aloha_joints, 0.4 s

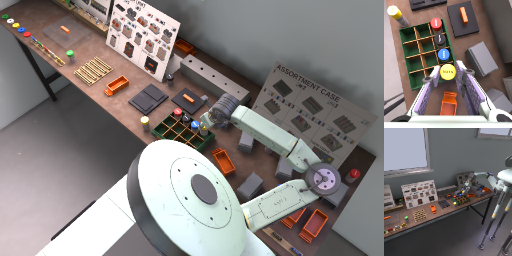R joints 32 102 -73 126 -79 72 22, 557 301 118, 10 41 -91, 97 -24 0, 33. Torso joints 586. Base. Camera 0 -131 1143, 41 37 -83, 67 -74 0
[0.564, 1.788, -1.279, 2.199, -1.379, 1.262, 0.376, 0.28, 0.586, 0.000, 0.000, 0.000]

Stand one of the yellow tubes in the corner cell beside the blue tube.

[0.569, 1.749, -1.368, 2.240, -1.469, 1.208, 0.397, 0.22, 0.586, 0.000, 0.000, 0.000]
